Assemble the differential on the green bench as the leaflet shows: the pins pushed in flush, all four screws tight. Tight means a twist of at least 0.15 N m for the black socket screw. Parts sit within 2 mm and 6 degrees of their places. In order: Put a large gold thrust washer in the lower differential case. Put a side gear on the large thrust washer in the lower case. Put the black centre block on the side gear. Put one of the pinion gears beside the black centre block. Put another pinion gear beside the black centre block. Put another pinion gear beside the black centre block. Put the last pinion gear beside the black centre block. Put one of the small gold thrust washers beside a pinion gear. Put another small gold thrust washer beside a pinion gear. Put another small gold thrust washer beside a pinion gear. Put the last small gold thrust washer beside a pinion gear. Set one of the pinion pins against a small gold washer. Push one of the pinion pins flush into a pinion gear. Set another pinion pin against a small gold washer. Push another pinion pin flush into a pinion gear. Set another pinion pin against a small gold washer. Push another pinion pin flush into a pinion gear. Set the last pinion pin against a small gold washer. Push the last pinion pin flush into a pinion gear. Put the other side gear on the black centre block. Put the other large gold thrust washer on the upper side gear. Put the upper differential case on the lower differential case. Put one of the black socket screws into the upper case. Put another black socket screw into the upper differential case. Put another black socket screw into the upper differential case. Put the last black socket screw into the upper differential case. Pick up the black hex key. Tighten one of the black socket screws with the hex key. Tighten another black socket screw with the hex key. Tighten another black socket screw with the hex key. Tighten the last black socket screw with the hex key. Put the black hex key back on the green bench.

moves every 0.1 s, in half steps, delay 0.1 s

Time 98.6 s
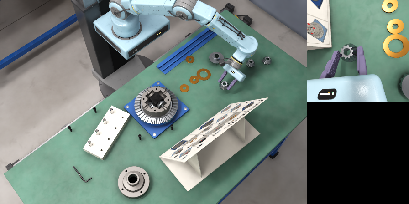C560 R560850472446570452434500575045e520778525

R469464490515500481500
R465464486517500481500
R463462485517500481500
R463464489517500479500
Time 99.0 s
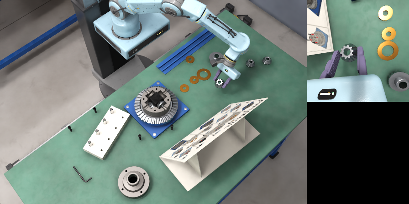C560 R552841469458582462434500575045e504764519

R458468493517500479500
R453474491517502481500
R453478491517502481500
R455482491517500481500
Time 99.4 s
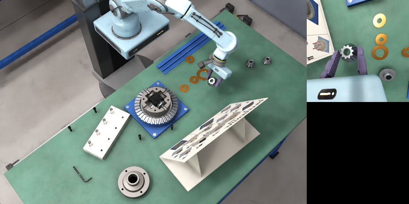C560 R543835467471592474434500575045e489756516

R455484491517500479500
R455488489517500479500
R453490489517500481500
R451490489517500481500
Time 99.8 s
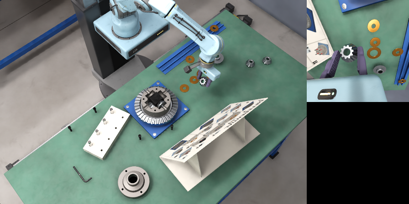C560 R534832466484598485434501575045e478752513

R451490489517500479500
R451488489517500479500
R449488488519500481500
R451488489517500481500
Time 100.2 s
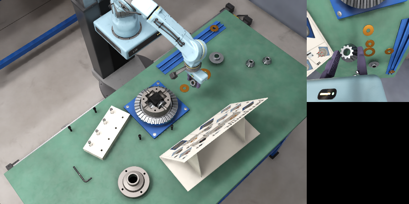C560 R521830463501600500434501575045e460749510

R449488490517502481500
R448486492517502481500
R451488491517500481500
R453490489519500481500
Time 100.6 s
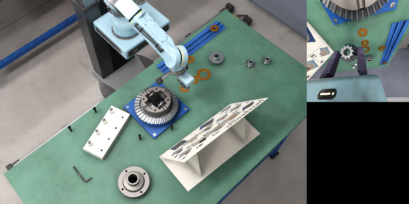C560 R510827461515598513434501575045e446749508

R453488489519500479500
R451486489517500479500
R451486489517500481500
R453488489517500481500
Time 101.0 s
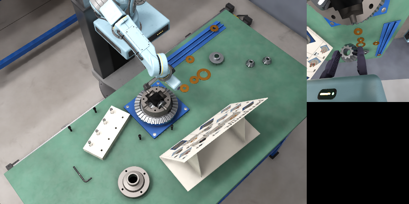C560 R499824459530592526434500575045e434752506

R459502489515500483500
R465516490515500485500
R480528493511500489500
R492532495507500490500
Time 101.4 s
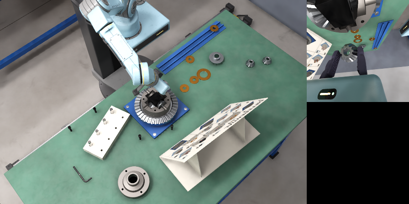C560 R491826456541584536434500575045e426758501

R496530498504500494500
R496524498504500496500
R496518500504500496500
R496512500
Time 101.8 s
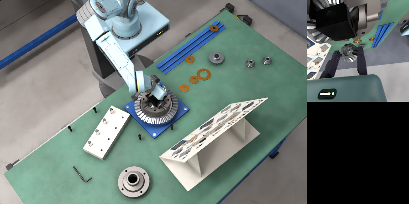C560 R490831456544581539434500575045e424762499

R498506500
hold
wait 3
R500500500
R502502500
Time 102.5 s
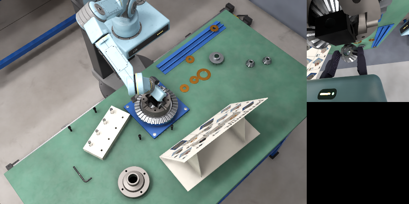C560 R490833456545580540434500575045e423763498

R502504500
R500506500
hold
hold
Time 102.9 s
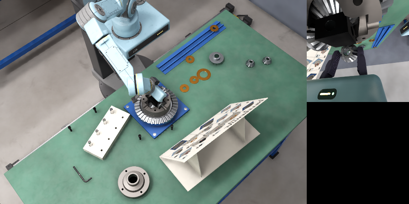C560 R490834456545580540434500575045e423763498

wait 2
R498500500
R498500498
R496500498
R496498498
R498500498
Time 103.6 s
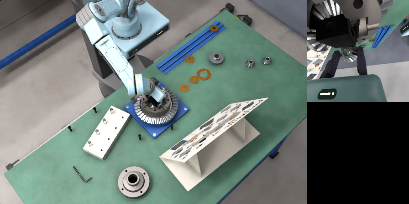C560 R490835456545580540434500575045e423764498

R500502498
R500504498
R498504500
R498506502
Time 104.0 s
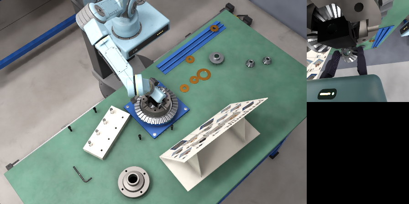C560 R489835455545580540434500575045e423764497

R500504502
R500504500
R500506500
R500506500
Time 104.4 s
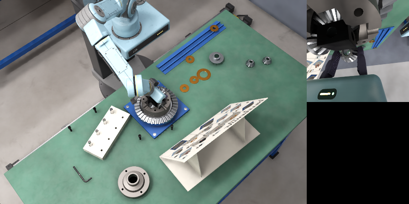C560 R489837456545580540434500575045e423765497

R500504500
R500504500
R500504498
R500504498
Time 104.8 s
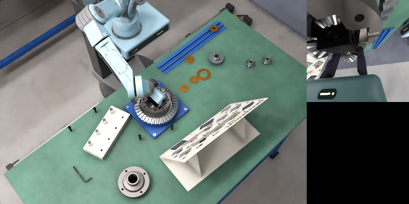C560 R489838456545580540434500575045e423765497

R500498500
hold
hold
hold
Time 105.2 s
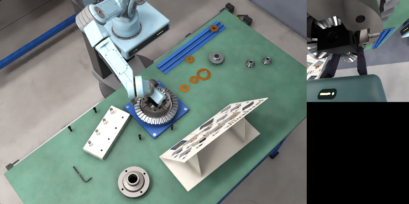C560 R489838455545580540434500575045e423765497

R500500500
hold
hold
hold
R498498500
hold
R498498500
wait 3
R500500500500500500515
R500500500500500500507
hold
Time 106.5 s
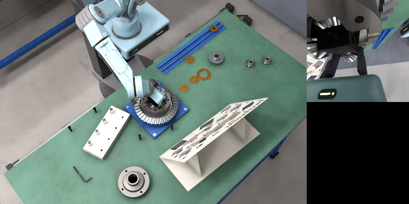C560 R489838456545580540434500575048e423765497

hold
hold
hold
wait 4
R500492500
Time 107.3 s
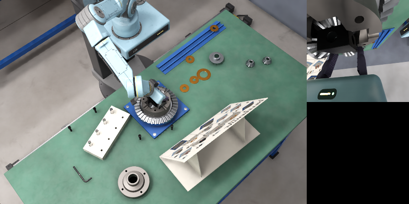C560 R489838456545580540434500575052e423765497

R498484500
R498476500500500502500
R496472500498502504500
R496476496491506511500
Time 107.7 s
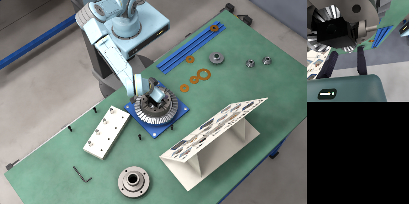C560 R489834455544581539434499575052e423764498

R496484494487510519504
R497488492484510523500
R495490490484510523500
R495490490484510523497
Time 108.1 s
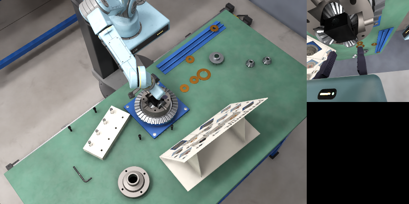C560 R488830454534590528440498580056e427756503

R497488490484510523500
R495488490484512523500
R495488490482512523500
R497488490484510523500
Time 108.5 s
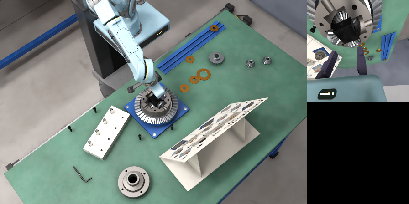C560 R486828452520597515447498585053e435750508

R497488492486508523500
R494492494487508519500
R494492496489508515504
R496494496491506511500
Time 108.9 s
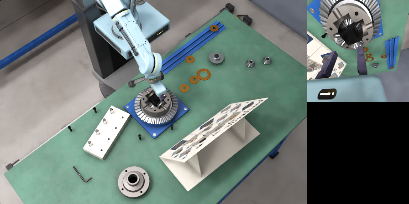C560 R485825450504600503454499589053e443745513

R500494496493504508500
R500496498498502506497
R500500500500500502500
R502502500
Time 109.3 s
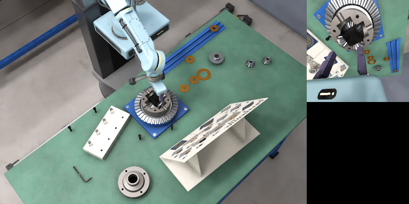C560 R485825449500600500456500590057e444744514

R500500500500500500507
hold
hold
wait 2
R506500502500502500500
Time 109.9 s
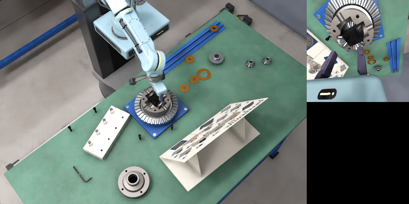C560 R485825449500600500456500590054e445744514

R510500503500506500500
R514500505500512502500
R518502507500516502500
R525502512502518502500
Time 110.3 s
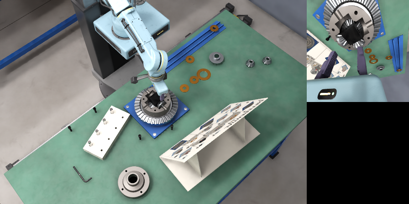C560 R488825450499600500464499593054e447744514

R529500512502522504500
R533500512500526504500
R537502515500528504500
R539502515502530504500
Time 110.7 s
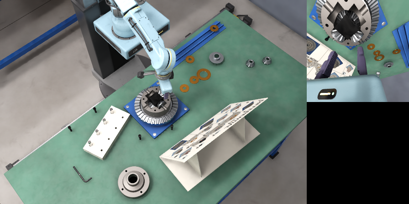C560 R495825453496600501482498598054e453744514

R541500515502532504500
R539500517502530504500
R539500517502530504500
R541500515500530504500
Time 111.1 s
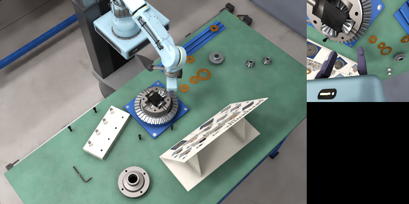C560 R503825456494600504503497600054e458745514

R543500517500530504500
R541500517502530504500
R539500515502530504500
R539500513500530504500
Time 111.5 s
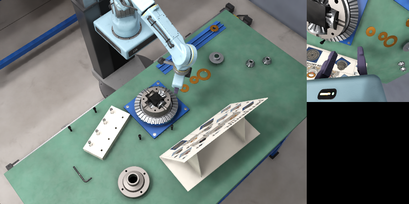C560 R513825460492599506529497596054e467747515

R539500515502530504500
R539500513502530504500
R541502515502530504500
R541502517500530504500
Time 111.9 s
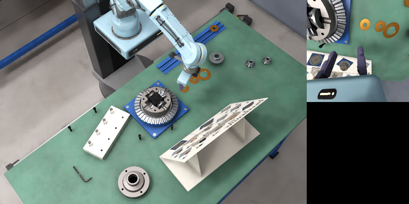C560 R522825463490599509551497586054e474749514

R539502517500530504500
R541500517502530504500e524514496
R541502515502530504500
R541504517502530504500
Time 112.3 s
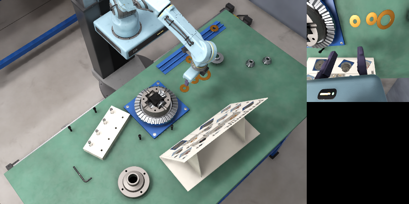C560 R530825466489599512568498574054e478751514

R541504521504530502500
R541506521506530502500
R541506517508528503500
R543508519512528501500
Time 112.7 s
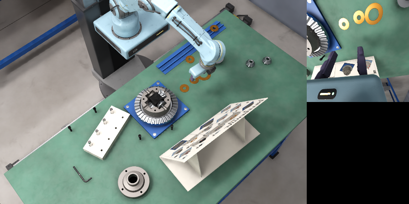C560 R540827471491598518584498554054e486756514

R543508521514528501500
R541508521514528501500
R545508521514528501500
R543508519514528499500
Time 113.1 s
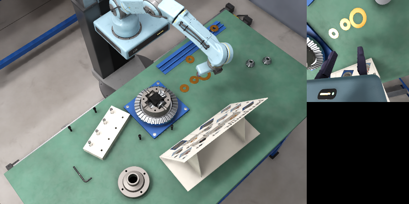C560 R549828475494596529593494536054e491760512

R545510519514526499500
R547508519514526501500
R547506519514528501500
R543506519514528499500
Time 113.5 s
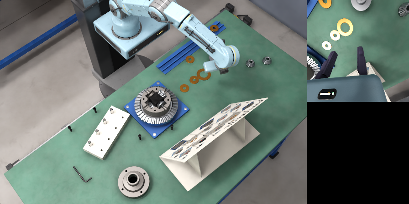C560 R560830480502591540599492512054e497767510

R541508519514528499500
R543508519514528499500
R543508521514528499500
R541506521514526501500
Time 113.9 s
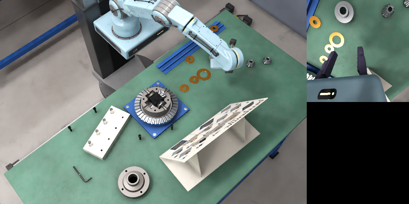C560 R570831484512587548599491490054e501771510

R541506519514526501500
R541508517512528499500
R541508519514528499500
R543508519514528501500
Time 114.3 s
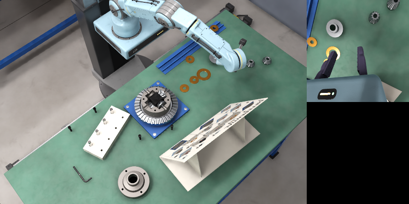C560 R579833488523581554595494469054e504775510

R545508517514528501500
R545506521514528499500
R545510521514528497500
R546514523514526495500
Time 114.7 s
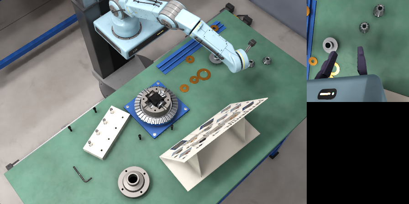C560 R588835492533576556587498451054e507777511

R546518523513526493500
R548522527513526491500
R550524530515524489500
R552530530513524489500e504516494
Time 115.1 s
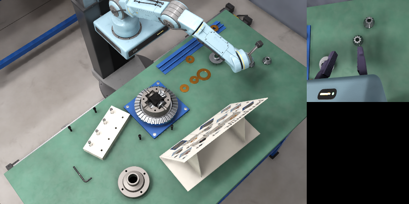C560 R600840499550567555574500433054e509779512

R548536527511522489500
R531544518507514490500
R515550509504506494500
R504546502
